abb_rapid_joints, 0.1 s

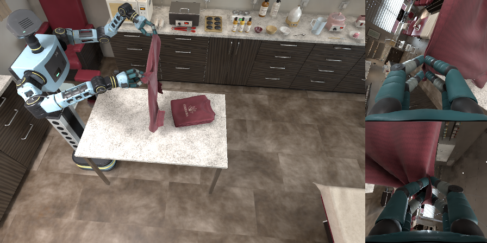R joints 115 48 -104 78 110 -18 -10, 724 -190 713, 85 50 -17, 10 17 98, 0, tips 18 -1 131, 19 12 133, -19 8 132, -19 -7 133. L joints 79 20 -20 68 -134 77 -148, 727 202 710, 81 -36 -46, -58 -42 -70, 0, tips 18 3 131, 19 -8 132, -19 -9 133, -19 6 132. Torso joints 933. Base. Camera 999 -1017 1540, -4 56 -83, 100 8 1
T_ROB_R: MoveAbsJ [115.2,48.1,-104.1,78.2,109.5,-17.9,-9.8], vmax, fine, tool0;
T_ROB_R: g_MoveTo 0.0;
T_ROB_R: Set_thumb [18.2,-1.0,130.6];
T_ROB_R: Set_index [18.6,12.1,133.4];
T_ROB_R: Set_middle [-18.6,8.3,132.4];
T_ROB_R: Set_ring [-18.6,-6.6,133.4];
T_ROB_L: MoveAbsJ [78.8,20.2,-20.4,67.6,-134.0,76.9,-147.7], vmax, fine, tool0;
T_ROB_L: g_MoveTo 0.0;
T_ROB_L: Set_thumb [18.2,2.8,130.7];
T_ROB_L: Set_index [18.6,-8.2,132.1];
T_ROB_L: Set_middle [-18.6,-8.7,133.0];
T_ROB_L: Set_ring [-18.6,6.1,131.6];
Set_torso [932.9];
Set_base [0.0,0.0,0.0];

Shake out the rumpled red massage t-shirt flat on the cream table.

T_ROB_R: MoveAbsJ [115.1,47.9,-104.0,77.9,109.6,-18.0,-9.9], vmax, fine, tool0;
T_ROB_R: Set_thumb [18.6,20.8,116.4];
T_ROB_R: Set_index [18.6,-26.4,108.5];
T_ROB_R: Set_middle [-18.6,-26.9,108.0];
T_ROB_R: Set_ring [-18.6,30.6,106.5];
T_ROB_L: MoveAbsJ [78.9,20.1,-20.4,67.3,-133.9,76.7,-147.9], vmax, fine, tool0;
T_ROB_L: Set_thumb [18.4,-19.8,116.5];
T_ROB_L: Set_index [18.6,26.6,107.6];
T_ROB_L: Set_middle [-18.6,27.9,107.5];
T_ROB_L: Set_ring [-18.6,-27.3,107.4];
Set_base [0.1,0.0,0.0];
